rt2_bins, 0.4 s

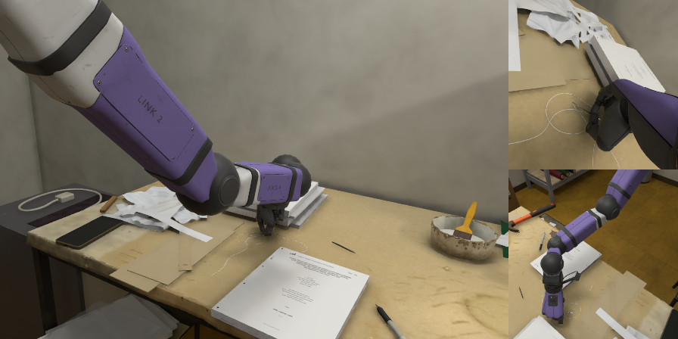R 620 21 0, -6 -4 -100, 79 61 -7, 0, tips 17 41 103, 21 51 102, 7 33 70, -8 29 64, -17 31 56. Camera -202 -356 467, 85 43 -30, 47 -88 5

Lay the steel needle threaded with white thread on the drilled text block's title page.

0 116 117 141 128 128 125 255 128 128 128 128 128 128 128 128 128 128 128 128 128 128 128
